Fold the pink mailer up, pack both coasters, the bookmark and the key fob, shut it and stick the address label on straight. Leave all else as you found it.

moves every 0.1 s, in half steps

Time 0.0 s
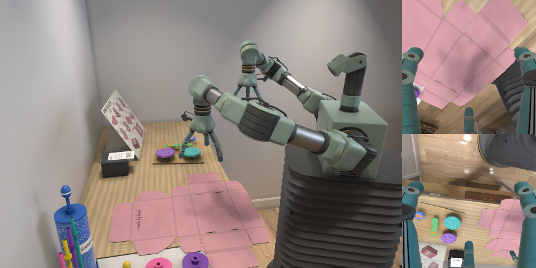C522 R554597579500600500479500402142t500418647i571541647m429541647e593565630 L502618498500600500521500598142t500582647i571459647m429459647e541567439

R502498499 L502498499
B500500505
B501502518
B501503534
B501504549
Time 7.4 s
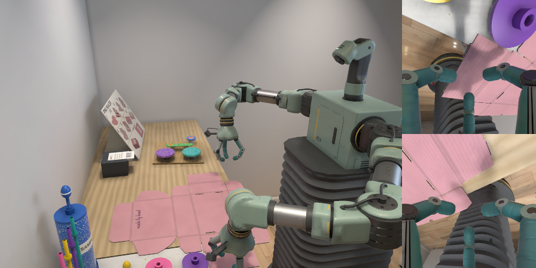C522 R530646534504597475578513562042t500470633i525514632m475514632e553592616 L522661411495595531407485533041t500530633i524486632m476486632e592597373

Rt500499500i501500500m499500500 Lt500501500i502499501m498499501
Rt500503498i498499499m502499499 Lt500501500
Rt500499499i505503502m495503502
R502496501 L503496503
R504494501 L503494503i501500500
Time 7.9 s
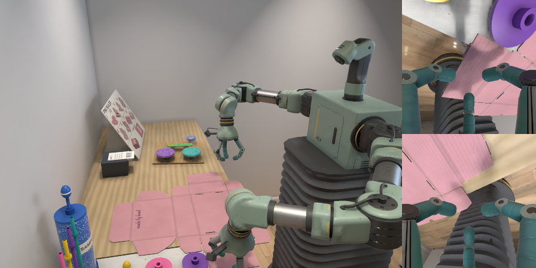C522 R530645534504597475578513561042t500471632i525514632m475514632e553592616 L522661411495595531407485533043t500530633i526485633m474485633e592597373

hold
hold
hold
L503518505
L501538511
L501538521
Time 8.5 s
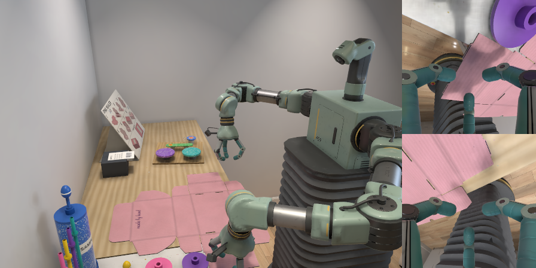C522 R530645535504597475578513561043t500471632i526515632m474515632e553592616 L522664412495595531407485533044t500530633i526485633m474485633e592599373

L498522531
L498504539
L497498541
L498496539
L498496537
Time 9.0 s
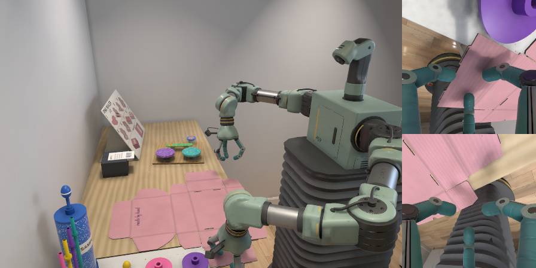C522 R530645535504597475578513561043t500471632i526515632m474515632e553592616 L521667418495595531407485533044t500530633i526485633m474485633e589601375

L499496527
L501492513
L501472496i499500500
R502498501 L506450491
L524440513498500499500
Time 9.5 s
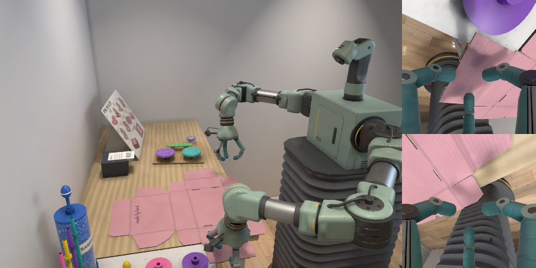C522 R530645535504597475578512561043t500471632i526515632m474515632e553592616 L521663422495595531407485533044t500530633i526485633m474485633e588599376

R502500501 L542446544496502499500
R502516499 L563464575494502498500
R503534497 L573480590494500500500
R503546495 L579496585494500498500
R502548492 L575506574496500499500
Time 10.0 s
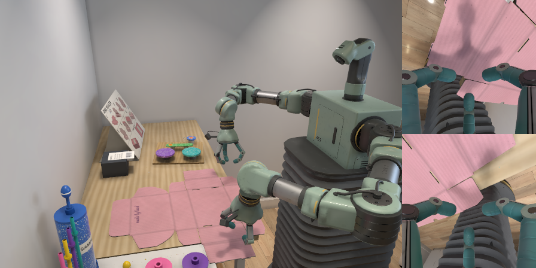C522 R530650534504597475578512561043t500471632i526515632m474515632e552594615 L533656436495596527407486534043t500530633i525485633m474485633e590596375

R504548493 L570514556
R504546493 L561516541
R503530495 L539510523
L520504511
hold
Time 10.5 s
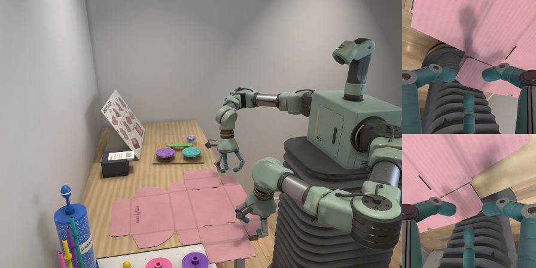C522 R530659533504597475578512561043t500471632i526515632m474515632e552599614 L544659444496597526407487534043t500530633i525485633m474485633e590598374

R502498501
L502498501
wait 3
L502498499
hold
hold
L502498501
hold
hold
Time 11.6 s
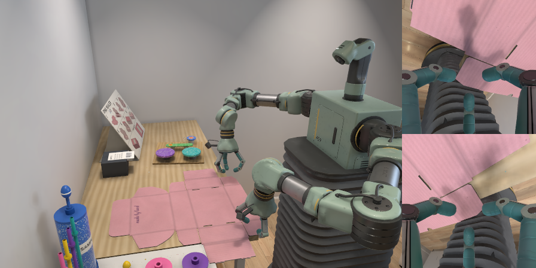C522 R530659533504597475578513561043t500471632i526515632m474515632e552599614 L545659444496596526407487534043t500530633i525485633m474485633e590599374

R492518498500496500500 L498518508500496500500
R485536494500494500500 L496536514500494500500
R488544491 L496544515
R494536490 L498534514
R504520486 L498520516
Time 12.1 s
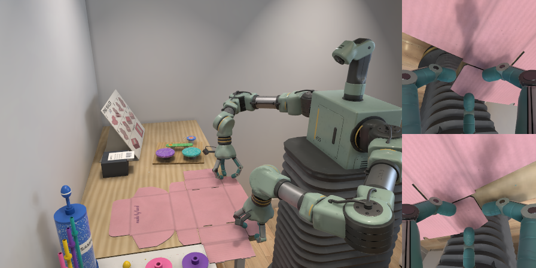C522 R528666531505597475576512563043t500471632i526515632m474515632e551603612 L544666447496596526406487532043t500530633i525485633m474485633e589603376

R507508483 L499508518
R508500479 L499500520
R507496481498500499500 L499494518
R506488485490500497500 L501486513508500502500i499501500
R505478489484500498500i497498501 L500476508514500504500i497502499
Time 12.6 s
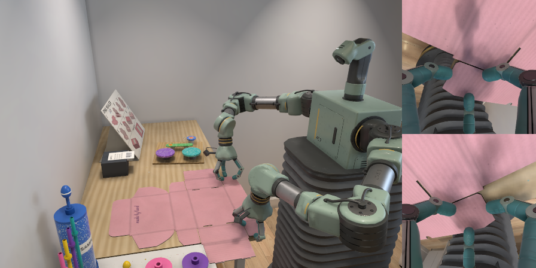C522 R529665528505596473577513563047t500471632i531518633m474515632e550603610 L543666450495596528406486531047t500530633i530482634m474485633e587604378

R504472493482500497500i494497500 L502468507518500503500i495504499
R505464491484500498500i492495499 L502464509515500504500i493505498
R506458487486498498500i490494497 L501460513514500504500i491505497
R505454481486498498500i488493496 L499458520512502503500i489506497
R507454473488498499500i486492495 L497454528512502501500i488506496
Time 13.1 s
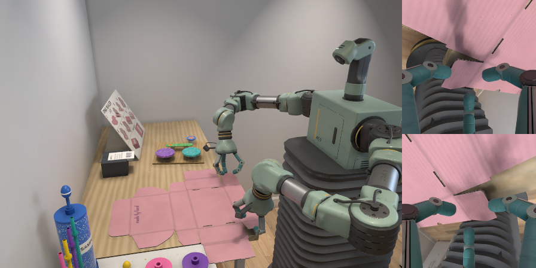C522 R529657526507593464577518561050t500471632i534520635m474515632e552603613 L543658452493593537406481530048t500530633i532482634m474485633e590603375

R508458463490500497500i484491494 L496456536i487507496
R511464451i483490494 L495462548i487507496
R512476441i485490496 L495474557i489506498
R513492435496498499500i491494499 L493490558504500501500i494503500
R512496439i503501502 L493496558i498501501e460500533
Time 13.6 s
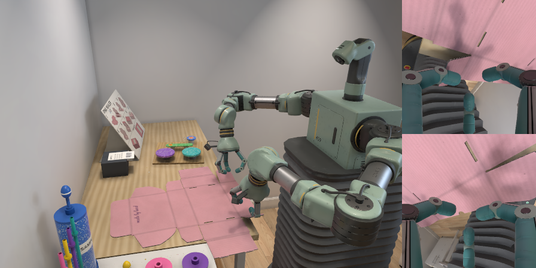C522 R530652515508592461577520561036t500470632i517510629m474515632e547601607 L541652462493591540406480529038t500530633i518489630m474485633e584601379

R516502442i508504503 L494504561i505497503e459506537
R514508442i508505503 L494508561i507496503
R511516443i505503502 L493516558
R511522445 L492522554
R511528451 L491530547i502499500
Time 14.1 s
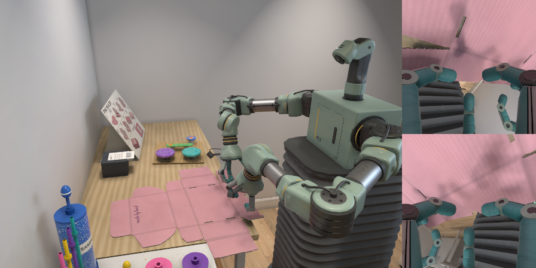C522 R533654504508592460577520561043t500471632i525514632m474515632e542604597 L539655474493591540407480529043t500530633i525486633m474485633e575603388

R511532458 L493534540
R509538467 L497538532
R506540477 L500538525
R506528487 L500528515
R503512497 L499510504
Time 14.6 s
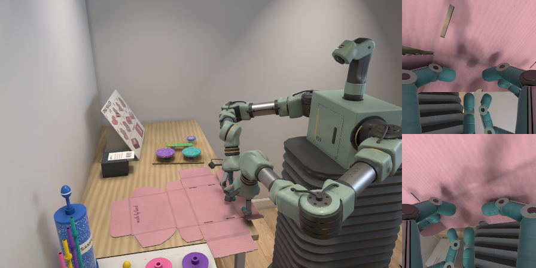C522 R534663497508592460577520561043t500471632i525514632m474515632e540610590 L538663481493591540406480529044t500530633i526485633m474485633e571609394

R500478515 L504478486
R497450534 L509450467
R489432555 L509432444498500499500
R481430570502500501500 L504428424
R459432576506500502500 L485430411494500498500
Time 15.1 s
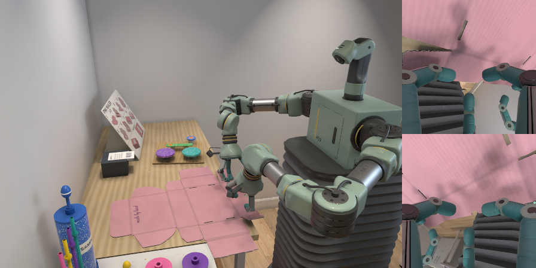C522 R531652507507592461577520561043t500471632i525514632m474515632e542604598 L538652471493592539406480529044t500530633i526485633m474485633e575603387

R434436576508500502500 L462438403492500498500
R407460577510500501500 L435460394490498497500
R390484578510500501500 L416486388490494497500
R380506563510500501500 L400506401490484497500
R377514543510500503500 L391514419490474497500
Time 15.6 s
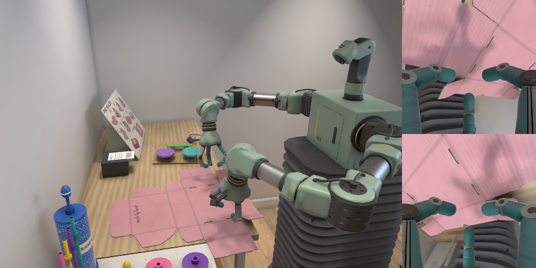C522 R509647523507594467577516562043t500471632i525514632m474515632e544595603 L521647448493594533404484525044t500530633i526485633m474485633e580594382

R374520520510500503500 L386520438488464497500
R377524504512500503500 L383524448488458497500
R387530497512500503500 L389530458490456497500
R400534496509500505500 L400534465492456500500
R426540497 L426542474494462500500
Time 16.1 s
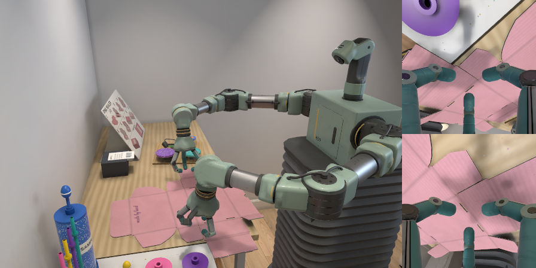C522 R483654524506596474576512563043t500471632i525514632m474515632e536593586 L496654436487596524401488495044t500530633i526485633m474485633e570594392

R453544496 L451546483496468501500
R478534496503500503500 L475534491498480501500
hold
hold
hold
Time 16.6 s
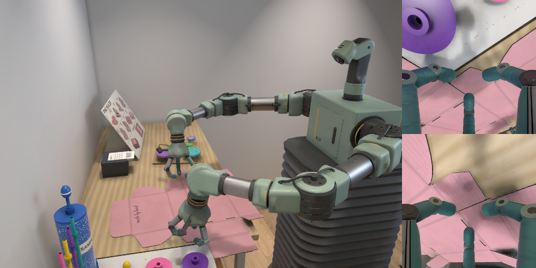C522 R478659523505597475576512564043t500471632i525514632m474515632e534596578 L491659434484597521402487484044t500530633i526485633m474485633e567598397

hold
hold
R492498506500496500500 L510500511498524499500
R482500512500492500500 L518500519498548499500
R475500516500490500500 L524500527500564500500
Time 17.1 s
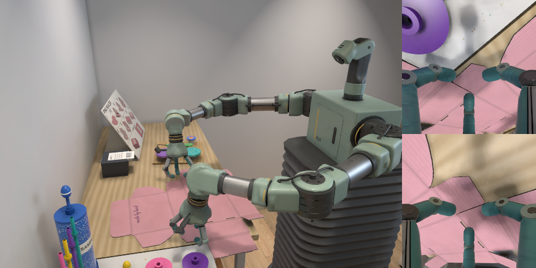C522 R476660525506597475574512566043t500471632i525514632m474515632e534596577 L493660436488597522401487502044t500530633i526485633m474485633e566598397

R479502517498490499500 L524504527502562501500
R489512510 L517516521502544501500
R499528502 L510526515
R505536495 L504534509
R506532493 L502530509
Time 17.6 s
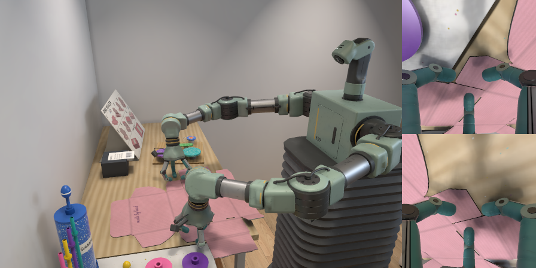C522 R474665526507597475572513568043t500471632i525514632m474515632e533599572 L496665440494597525404487526044t500530633i526485633m474485633e565599399

R505518489 L499520510
R506506487 L501510513
R509500484i501501501 L500502516
R510500484 L500500516
R509498482i502501501 L499498520
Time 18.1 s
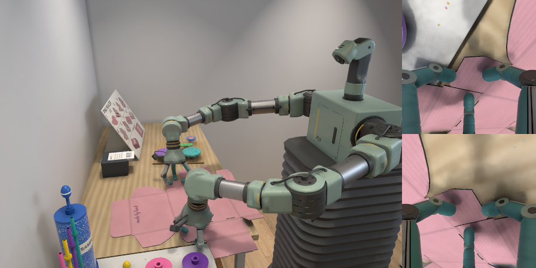C522 R474666523507597475572513568043t500470632i525514632m474515632e533600571 L495667443494597525404487526043t500530633i525485632m474485633e564601402

R507496483 L497496518
R508488486492500498500 L500488516508500502500i500500502
R506478491485500496500 L501480513515500504500i497502501
R506470493482500497500i496497500 L501472511519500505500
R506464491484500498500i493496499 L501464511517500505500i493505499
